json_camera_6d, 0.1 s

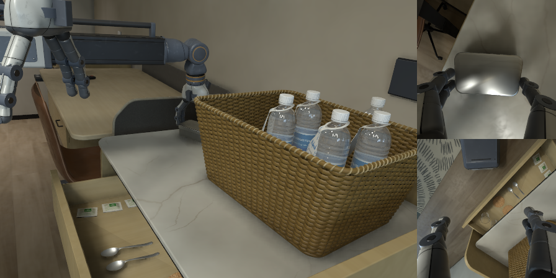R -231 -58 471, -9 93 36, 25 -33 91, 126, tips 0 -75 146, 12 74 147, -12 74 147. L -42 -46 1089, -1 86 51, 84 29 -47, 112, tips 0 67 146, 12 -63 147, -12 -63 147. Camera 1300, 9 -93 -36
{"right": {"position": [-0.231, -0.058, 0.471], "rotation": [-0.963, -0.173, 0.207, 0.255, -0.328, 0.910], "gripper": 0.126, "thumb": [0.000, -0.075, 0.146], "index": [0.012, 0.074, 0.147], "middle": [-0.012, 0.074, 0.147]}, "left": {"position": [-0.042, -0.046, 1.089], "rotation": [0.549, -0.416, 0.725, 0.835, 0.289, -0.468], "gripper": 0.112, "thumb": [0.000, 0.067, 0.146], "index": [0.012, -0.063, 0.147], "middle": [-0.012, -0.063, 0.147]}}

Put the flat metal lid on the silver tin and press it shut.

{"right": {"position": [-0.231, -0.058, 0.470], "rotation": [-0.963, -0.173, 0.208, 0.255, -0.328, 0.910], "gripper": 0.126, "thumb": [0.000, -0.075, 0.146], "index": [0.012, 0.074, 0.147], "middle": [-0.012, 0.074, 0.147]}, "left": {"position": [-0.042, -0.045, 1.088], "rotation": [0.550, -0.409, 0.728, 0.835, 0.291, -0.467], "gripper": 0.097, "thumb": [0.000, 0.036, 0.148], "index": [0.012, -0.037, 0.149], "middle": [-0.012, -0.038, 0.149]}}
